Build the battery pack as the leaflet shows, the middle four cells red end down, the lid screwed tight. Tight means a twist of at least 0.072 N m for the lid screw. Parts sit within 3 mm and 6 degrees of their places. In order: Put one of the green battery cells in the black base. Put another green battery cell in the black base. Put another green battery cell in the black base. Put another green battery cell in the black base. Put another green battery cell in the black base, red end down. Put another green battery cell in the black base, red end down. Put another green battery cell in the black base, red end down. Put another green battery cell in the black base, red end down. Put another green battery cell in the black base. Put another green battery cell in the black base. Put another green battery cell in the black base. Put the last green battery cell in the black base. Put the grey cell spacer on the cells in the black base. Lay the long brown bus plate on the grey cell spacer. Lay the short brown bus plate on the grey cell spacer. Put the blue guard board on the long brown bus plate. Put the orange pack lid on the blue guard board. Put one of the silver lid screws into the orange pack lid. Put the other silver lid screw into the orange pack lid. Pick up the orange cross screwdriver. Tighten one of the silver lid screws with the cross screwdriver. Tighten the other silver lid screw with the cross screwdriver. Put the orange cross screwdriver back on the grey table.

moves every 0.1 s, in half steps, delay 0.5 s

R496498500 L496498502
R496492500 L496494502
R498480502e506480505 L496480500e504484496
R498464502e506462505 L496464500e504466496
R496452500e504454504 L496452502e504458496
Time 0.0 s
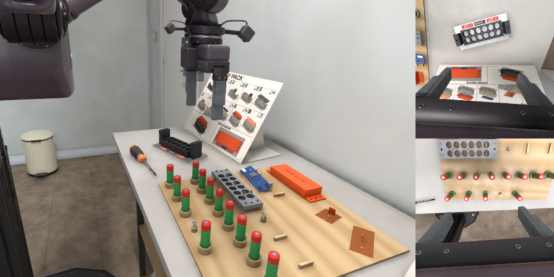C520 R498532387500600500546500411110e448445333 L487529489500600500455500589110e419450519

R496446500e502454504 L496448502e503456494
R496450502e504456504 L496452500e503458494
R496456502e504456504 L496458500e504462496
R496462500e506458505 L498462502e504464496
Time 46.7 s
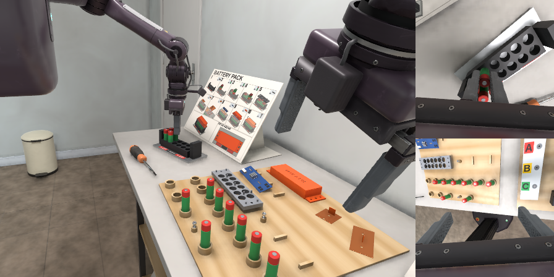C520 R530530321490592539542539418110e485458240 L474580489500600500500500400017e412470476

R460512580506470497500e557528554
R458512572503470494500e558518560
R457512564499468492500e556502564
R460512554497468490500e555488568
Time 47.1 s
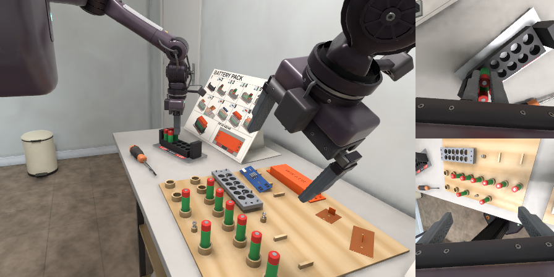C520 R524536338479585548551552431110e494472244 L474580489500600500500500400017e412470476

R467512543495468487500e546482565
R473512531491470485500e543474567
R482514522490472483500e538464564
R491514513488474481500e530454561
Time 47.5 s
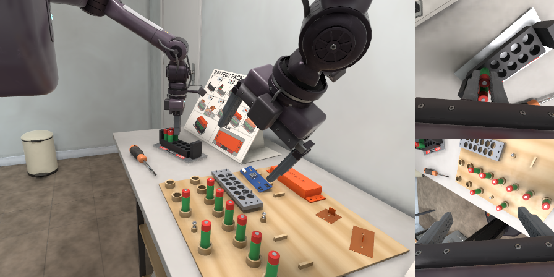C520 R515540355470583547566553447110e506479255 L474580489500600500500500400017e412471476

R500512504486476478500e524452557
R506510497486478478500e517450552
R515510491486482478500e511450547
R520508486486484478500e505452547
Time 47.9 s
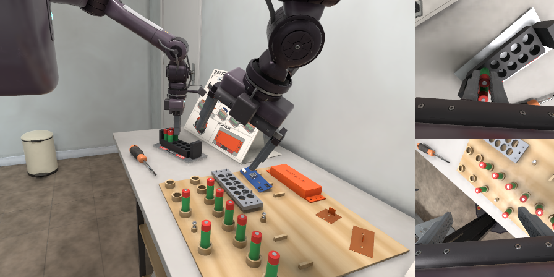C520 R508543366468588535582544463110e517475268 L474580489500600500500500400017e412470476

R524504484486486480500e502452542
R526500485486488482500e500458538
R526498485488490483500e499464532
R524498484490492485500e495464526
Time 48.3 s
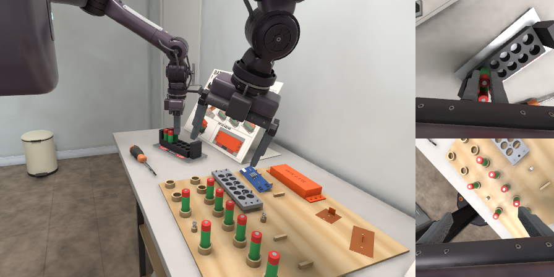C520 R508546367477595520593528476110e522464280 L474580489500600500500500400017e412470476

R520498486493496489500e494470521
R515496490495496491500
R511496491495498493500
hold
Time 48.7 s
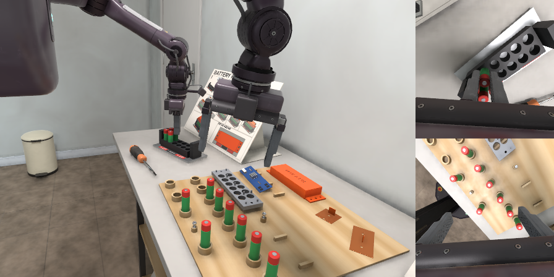C520 R514547364490599508598512484110e522454289 L474580489500600500500500400017e412471476

R500498498500500498500
hold
hold
hold
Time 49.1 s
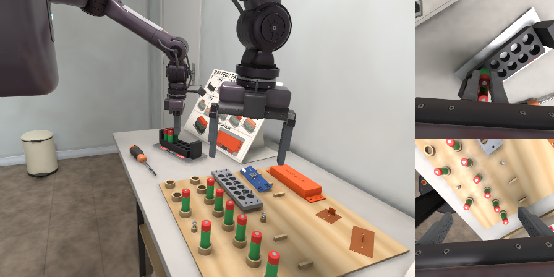C520 R519547362498600501599502488110e521448293 L474580489500600500500500400017e412471476

hold
hold
R496500498
hold
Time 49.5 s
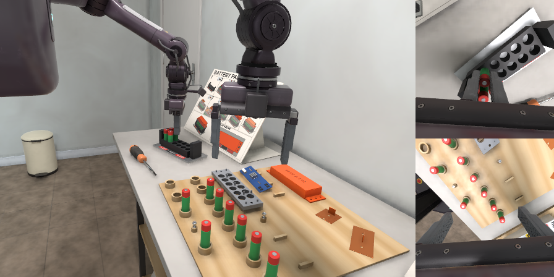C520 R519547361500600500599500489110e521447293 L474580489500600500500500400017e412471476

hold
R498518498500500500460 L498500500502500500510
R498540498500500500460e506512519 L498498500500500500506
R498554498500500500460e510522523 L498484500
R498560498500500500460e512530521 L498464498
R498562498500500500460 L502438496
R498560496500500500460 L509420495
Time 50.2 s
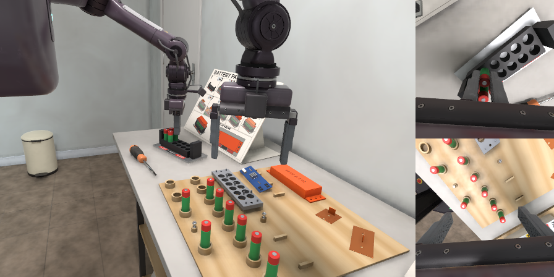C520 R519547361500600500599500489110e521447293 L474580489500600500500500400017e412471476

R500552496500500500466e509538515 L523416494500504500500
R500544498e507544507 L535424494500508500500e531466491
R500524498 L533444495
R500506498 L523462496502504502500
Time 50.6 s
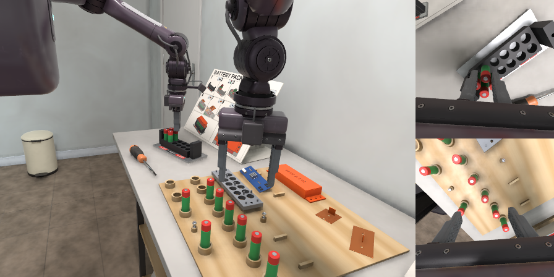C520 R519560361500600500599500489071e523452296 L474575489500600500500500400023e410469476

L508482497
R496498498 L500492498500502500500
hold
hold
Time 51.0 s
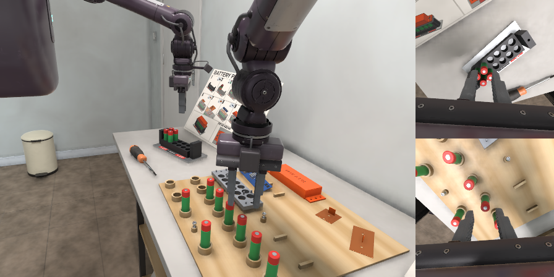C520 R519571361499600499599501489036e525460299 L480557488501600500497500400023e410462476

R498512498e502520502
R498524498e504536498
R500532496
R500534496
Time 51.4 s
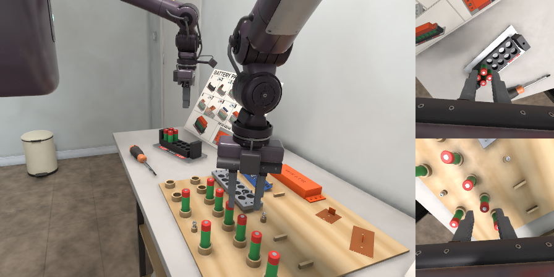C520 R519571361499600499599500489036e526461299 L482554488500600500495500400023e413459475

R496530498
R498524498
R498514498 L498498498
hold
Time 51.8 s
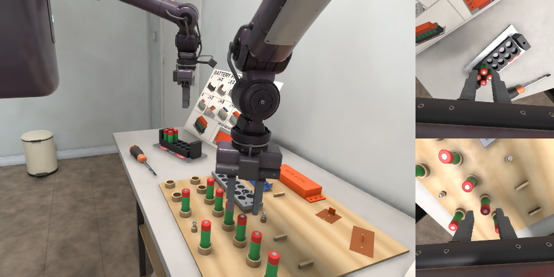C520 R519574361499600499599501489036e526465298 L482554488500600500495500400023e413460475

hold
R498498498502500498464
hold
R500500498500500500500
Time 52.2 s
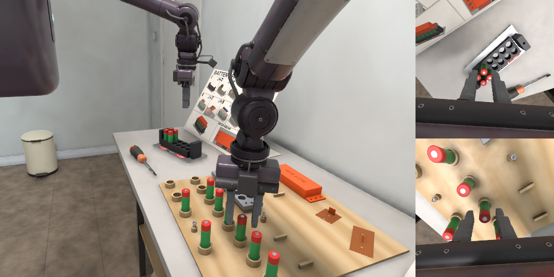C520 R519581360499600499599501489036e526469300 L482554488500600500495500400023e413459475

hold
R498498498
hold
hold
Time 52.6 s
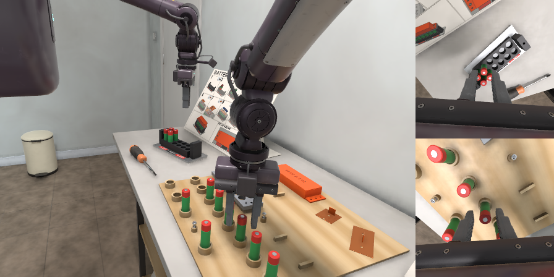C520 R519581361500600500599500489036e526470300 L482554488500600500495500400023e413459475

hold
hold
hold
R498478498
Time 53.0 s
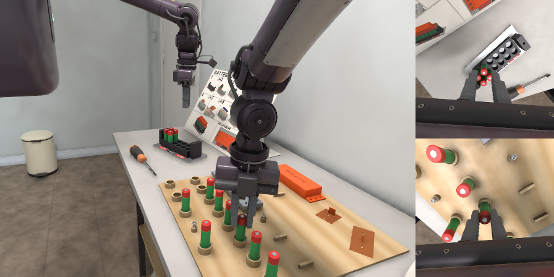C520 R519581361500600500599500489017e526470300 L482554488500600500495500400023e413459475

R498452498 L499498494498500498507
R498422498 L502492480489500493500
R498402502502500502500e492450479 L506486460477498488500
R492406517511500507500 L511480437464498478500
R488426535524500517500 L516474419453498471500
R485450547542500526500 L519468410445498468500
R484468555553500532500 L524464404441498468500
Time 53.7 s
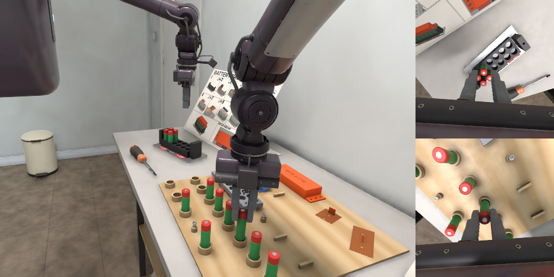C520 R519576360500600500599500489017e526467298 L482554488500600499495499400023e413459475

R484478559557500534500e483542436 L524460402441498466500
R483478563559500536500e485542450 L522458404439498466500
R483476565561500536500e488546463 L519458410439498466500
R483476565561502534500e490548477 L517458413441498466500
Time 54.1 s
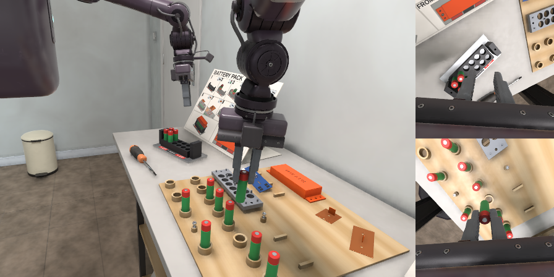C520 R518557365494599509599507489017e524460289 L485551475515595474495474403030e404463477

R483474563559502534500 L516462419443498466500
R486472559559500534500 L518466427447498468500
R486472557559500534500 L517478435464498478500
R488472555559502536500 L520488442481498488500
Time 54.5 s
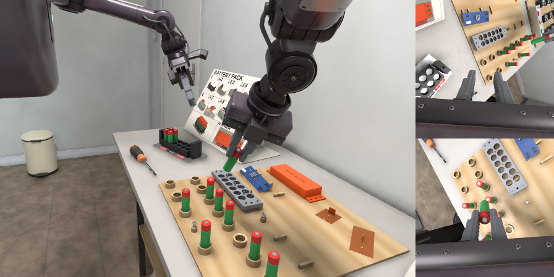C520 R514551378471583548594534498017e520468275 L490542455536569437485437423030e392471478

R487472551557502534500 L524496442
R487474545553502532500 L526504444
R491480533540502524500 L525506452
R492486523526500517500 L520506460
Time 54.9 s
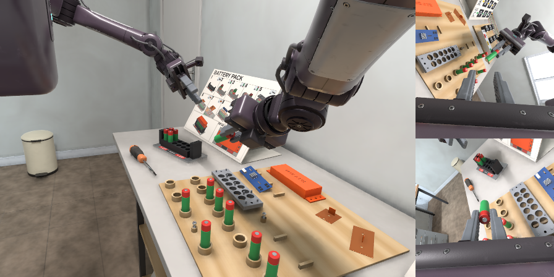C520 R511545392454545577582554518017e518479272 L493534437548527417468417455030e386481477

R495492512515500510500 L511504475
L501500492500500500500
L498498498
hold
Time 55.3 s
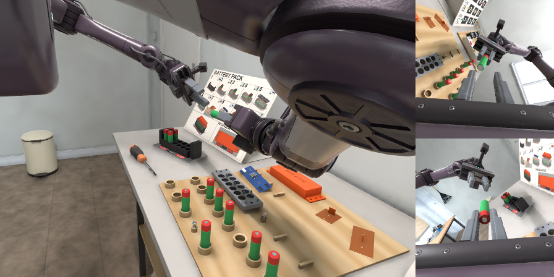C520 R510539404449498586568560542017e517497279 L499534425550518415465415461030e389486476

L500500496
L509500489
L516502478
L519502472
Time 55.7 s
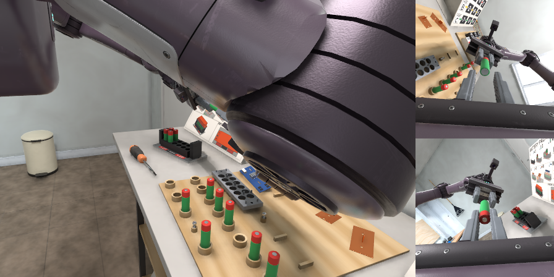C520 R509537407450483585564559549017e515505283 L502535420550517415464415462030e392487476

L517502472e528504499
L510500483
hold
hold
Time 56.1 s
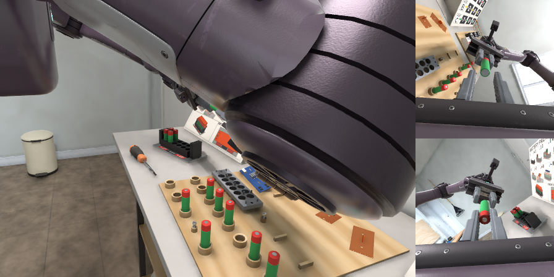C520 R509537407450483585564559549017e515505283 L503535419550518415464415462030e393488476

L496500498500500500470
L498500498
hold
hold
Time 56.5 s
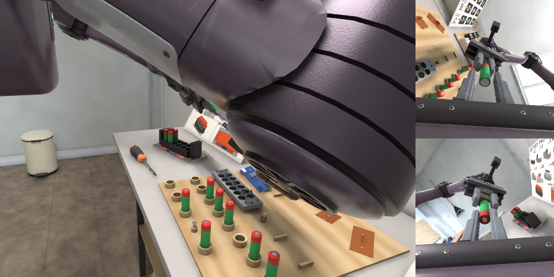C520 R509537407450483585564559549017e515505283 L506535414550518415464415462030e397489476

hold
hold
hold
hold
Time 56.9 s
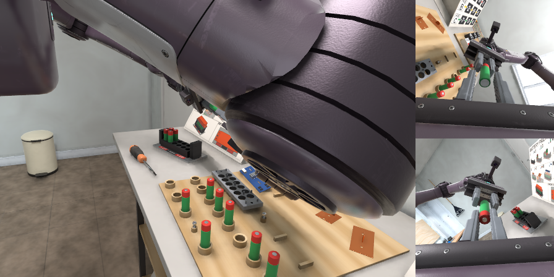C520 R509537407450483585564559549017e515505283 L506535414550518415465415462030e398489476

hold
hold
R498498498500500500519
hold
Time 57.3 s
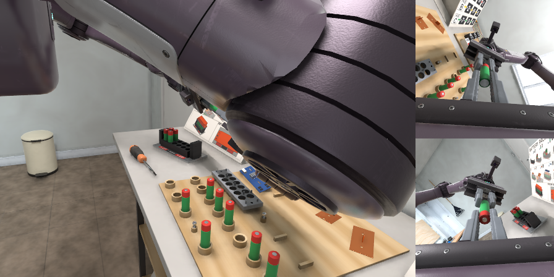C520 R509537407450483585564559549017e515505283 L506535414550517415464415462017e398489476

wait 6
R503500488 L491496509
R513504471 L479492528
R517512455494500495500e504478478 L466494553508500505500
R512524443481500486500 L456506574523500512500
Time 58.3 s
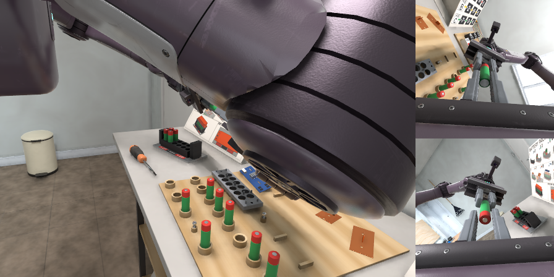C520 R509537407450483585564559549031e515505283 L506536414550518415465415462017e398489476

R500534442466498476500 L451520585538500522500
R490542445453496469500 L452534592551500531500
R483546446447496464500 L452542596560502538500
R481546446444498462500 L450542599562502539500
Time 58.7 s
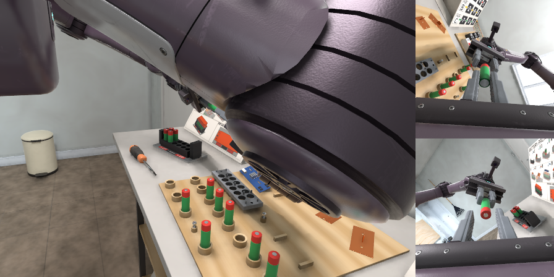C520 R511538404450483585564559549036e515504281 L505535417550518415465415462017e395488476

R482546444444496462500 L450540599562500539500e532454499
R482546442444496462500 L447540601564500539500e540458500
R482544440444496462500 L447536603564502539500e548462499
R484544438444496462500 L447536603564500541500
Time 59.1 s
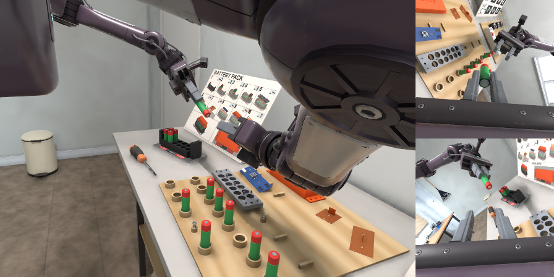C520 R511545392449511585573559536036e517489272 L495539435546546424477423440017e389478477

R486542438444496462500 L455534590557500536500
R486538438443498464500e528468561 L465538567545502527500
R486534440443498464500e534470584 L477546544530502517500
R488532442447498464500e533474604 L488556523
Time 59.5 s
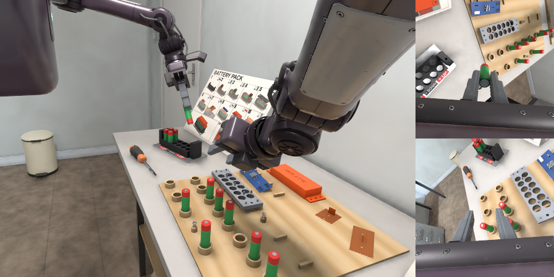C520 R507555380458558569587547514036e516476267 L485549458527586456495455411017e393468478

R489526453455498469500e528484599 L495558508
R492518465468498477500e517492584 L498554502
R494510479481498486500 L496538498
R497502492492500495500 L498512496
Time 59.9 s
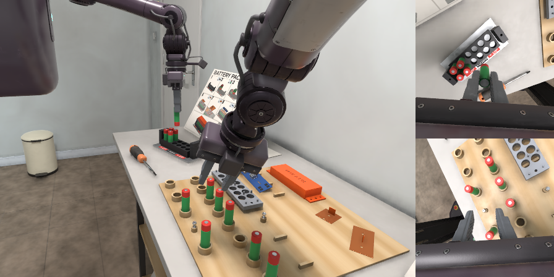C520 R504565367477590536597525501036e519469274 L475557477503600494500494400017e403464477

hold
hold
R498500498
hold
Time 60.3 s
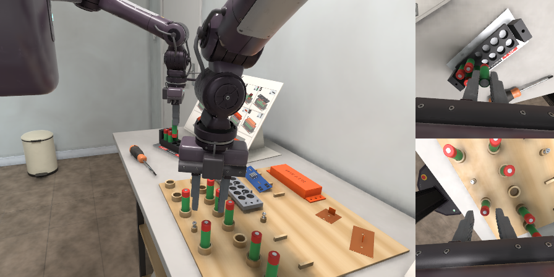C520 R502571356498600504600502498036e525466292 L474570480500600500500500400017e407468477

L498500498
L500504498
L500508498
L498508498
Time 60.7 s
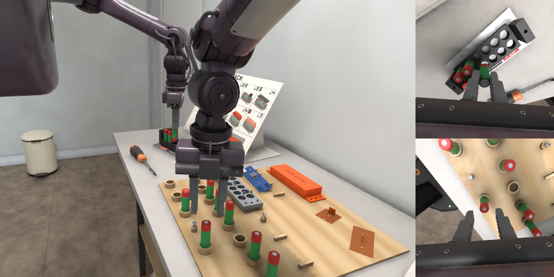C520 R502571355500600500600500498036e526465295 L474572480500600500500500400017e407469477

L498508498
L498510498
L498510498
L500508498
